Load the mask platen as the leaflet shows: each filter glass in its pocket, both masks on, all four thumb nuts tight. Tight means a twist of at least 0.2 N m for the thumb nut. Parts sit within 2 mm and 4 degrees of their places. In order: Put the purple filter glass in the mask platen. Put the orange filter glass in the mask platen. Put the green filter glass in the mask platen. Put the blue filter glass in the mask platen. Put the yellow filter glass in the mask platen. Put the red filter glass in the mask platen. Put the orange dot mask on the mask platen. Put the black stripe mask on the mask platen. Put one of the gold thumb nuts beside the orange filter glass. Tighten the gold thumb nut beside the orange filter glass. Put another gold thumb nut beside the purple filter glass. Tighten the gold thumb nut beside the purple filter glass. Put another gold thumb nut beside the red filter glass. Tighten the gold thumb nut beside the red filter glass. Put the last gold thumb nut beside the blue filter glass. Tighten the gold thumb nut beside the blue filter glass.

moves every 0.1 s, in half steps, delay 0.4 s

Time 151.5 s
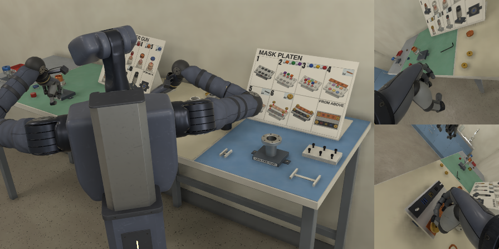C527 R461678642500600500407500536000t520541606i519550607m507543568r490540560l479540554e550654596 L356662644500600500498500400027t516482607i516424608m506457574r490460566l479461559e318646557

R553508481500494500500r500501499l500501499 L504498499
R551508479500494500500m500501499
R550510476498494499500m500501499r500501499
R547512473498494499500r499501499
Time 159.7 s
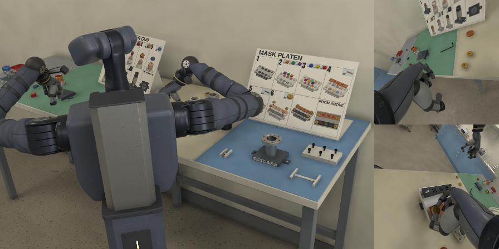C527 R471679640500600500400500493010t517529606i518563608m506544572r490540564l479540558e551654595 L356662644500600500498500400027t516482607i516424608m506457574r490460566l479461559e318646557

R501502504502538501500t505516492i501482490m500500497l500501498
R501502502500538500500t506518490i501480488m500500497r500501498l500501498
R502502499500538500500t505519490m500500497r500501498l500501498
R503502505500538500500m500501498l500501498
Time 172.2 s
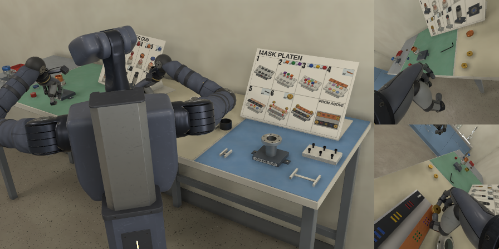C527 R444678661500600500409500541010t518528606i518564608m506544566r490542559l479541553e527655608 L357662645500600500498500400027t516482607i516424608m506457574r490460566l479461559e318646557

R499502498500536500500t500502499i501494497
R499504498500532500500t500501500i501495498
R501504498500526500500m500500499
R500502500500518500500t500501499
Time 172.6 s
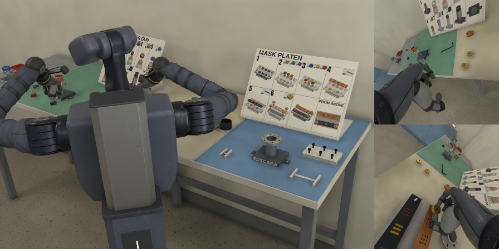C527 R445678661500600500423500564010t518528606i518564608m506544566r490542559l479541553e529655608 L357662645500600500498500400027t516482607i516424608m506457574r490460566l479461559e318646557

hold
R500500500500502500500m500500501
hold
hold
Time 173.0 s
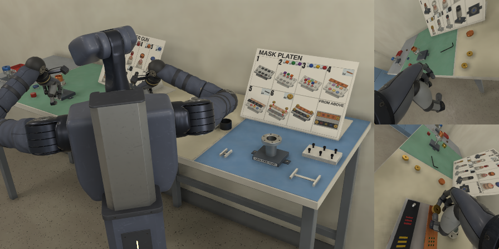C527 R445679661500600500441500581010t518528607i518563608m506544567r490542559l479541553e528656608 L357662645500600500498500400027t516482607i516424608m506457574r490460566l479461559e318646557

Ri500498499
Rt500501500i500499500m500500499
Rt500498500i500501500
Rt500496501i500503500
Rt500495500i500504500
Rt499494500i499507499m500500502r500500502l500499501
Rt500497499m500499505r500498503l500499502
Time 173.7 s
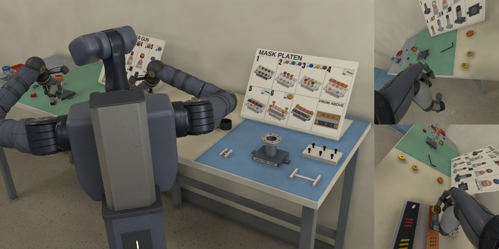C527 R445679661500600500444500583011t517528607i518564608m506544567r490542559l479541553e528656608 L357662644500600500498500400027t516482607i516424608m506457574r490460566l479461559e318646557

Rt500499499m500500506r500498503
Rm500500505r500498503l500500502
Rm500500503r500500502
Rr500500502l500500502
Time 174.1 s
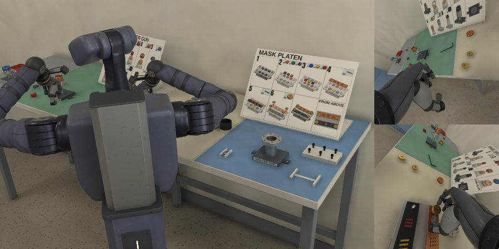C527 R445679661500600500444500583020t517522607i518570608m506544567r490541560l479540554e528656608 L357662645500600500498500400027t516482607i516424608m506457574r490460566l479461559e318646557

Rm500500501r500500502
Rr500500502l500500502
hold
Rr500501501
R490500491t500502500i500499500l501499501
R475502477t500504499i500496499m500500498r500501498l501499500
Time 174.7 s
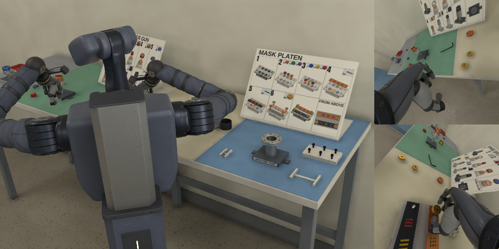C527 R445679661500600500444500583021t517521606i517572607m506544574r490539565l478540557e528656608 L357662645500600500498500400027t516482607i516424608m506457574r490460566l479461559e318646557

R470502490t500505500i500496500m500500501r499500500l500499501
R475500524i500496501m500500501l500500501
R481500547500498500500i500496501r500500501
R482502549500496500500t500502500i500496500
R496500545500496500500t498504499i500495500
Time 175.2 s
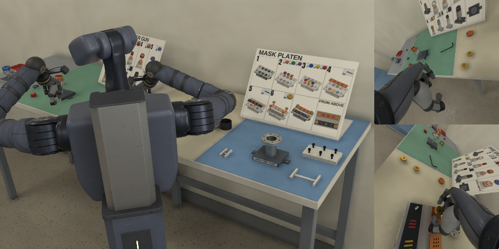C527 R442679658500600500444500583019t517523606i517571607m506544574r490540566l479539559e527656608 L357662645500600500498500400027t516482607i516424608m506457574r490460566l479461559e318646557

R517500536500494500500t497506499i501495500
R534500520502494501500i500495500
R548506499502494501500t492506500i501495500
R551514479500492500500t491502501i500495500
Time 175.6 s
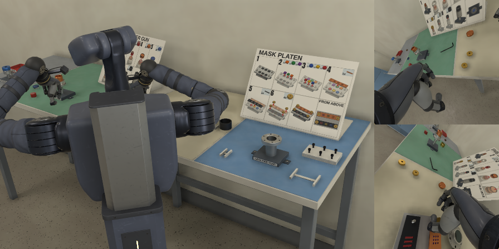C527 R437679665500600500443500582015t521524607i517565608m506544574r490540566l479539560e519655611 L356662644500600500498500400027t516482607i516424608m506457574r490460566l479461559e318646557

R541518465498492499500t495499502i500495500
R533516463498492499500t498498504i501495500
R531514463498492499500t499497505i501495500
R531514461499492498500t499498505i500498499e545504479
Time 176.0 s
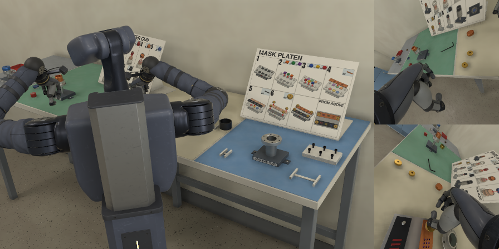C527 R440677668500600501440499580003t522534604i518559608m506544574r490540566l479539560e522654610 L356662644500600500498500400027t516482607i516424608m506457574r490460566l479461559e318646557

R530516452499492498500t499500503i501495497
R511506453500492500500t499503501
R486498461500490500500t500504500
R466502478498490499500t500504500
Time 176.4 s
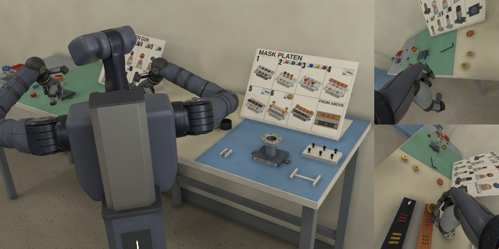C527 R448678662500600501437499577000t519539603i518560611m506544574r490540566l479539560e531656607 L356662645500600500498500400027t516482607i516424608m506457574r490460566l479461559e318646557

R452508501498490499500t500501499i500499500 L494502500
R453510527499492498500t501506496i500497499m500500497r500500498l500500498
R462512541499492498500t502512493i501494496r500500497l501500497
R471514540497494497500t502513493i502493495m500500497r500500497
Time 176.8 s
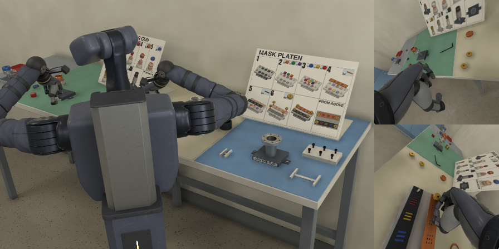C527 R453679655500600501434499575000t517540606i519553607m507544574r490540566l479539560e537656604 L357662645500600500498500400027t516482607i516424608m506457574r490460566l479461559e318646557

R475506532498494499500i501492495m500500497r500500497l501501497 L506500502
R474498534500496500500i501492495m500500497r500500497
R474500541500496500500m500500497r500500497l500500498
R488504544500494500500m500500497r500500497l500500498
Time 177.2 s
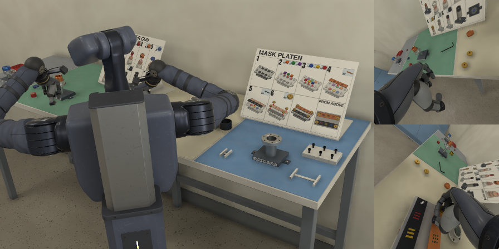C527 R442679657500600501429499570000t518541606i520551607m507544572r490540564l479539558e529656607 L356662644500600500498500400027t516482607i516424608m506457574r490460566l479461559e318646557

R507508537500492500500m500500497l500500498
R526506518502494501500m500500497r500501497l500501498
R539504494502494501500t500511493m500500497l500501498
R542504474500494500500i502490494m500500497
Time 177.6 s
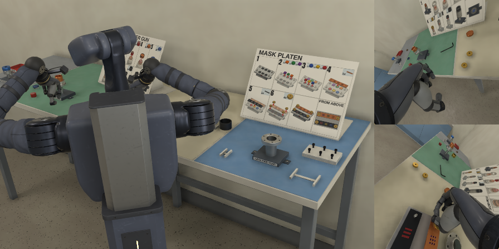C527 R436679664500600500426500567000t519541606i519551607m507544569r490540561l479540555e520655611 L356662644500600500498500400027t516482607i516424608m506457574r490460566l479461559e318646557

R543506464498494499500t501510493m500501498r499501499l500501499
R538508461499492502500i502488494l500501499
R533510461500492500500r499501499
R532508459498492499500r500501499
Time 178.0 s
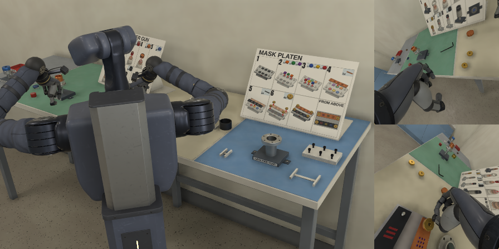C527 R439679669500600501423500564000t518544606i519553607m507544565r490541557l479541552e521655611 L356662645500600500498500400027t516482607i516424608m506457574r490460566l479461559e318646557

R529502456500492500500i502488493r500501499e545498479
R514500456500492500500t503510493i502489493e533498484
R495500459500492500500t503509494i502490494r500501500
R471506476498492499500t503510494
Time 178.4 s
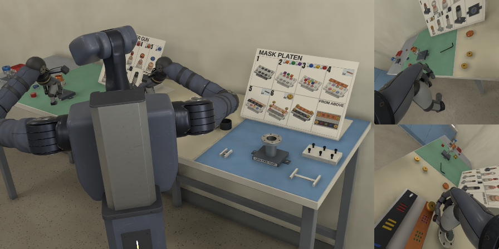C527 R448679663500600501420500560000t516544606i520553607m507545563r490542556l478542551e531656607 L357662645500600500498500400027t516482607i516424608m506457574r490460566l479461559e318646557

R458508501499492498500t503512493i502490493 L495502503
R454508518499492498500t503512494i502493494 L495504503
R454510531499494498500t502511495i501496496m500500501r500500501l500500501
R461512537499494498500t502511495i501494495m500499502r500499501l501499501
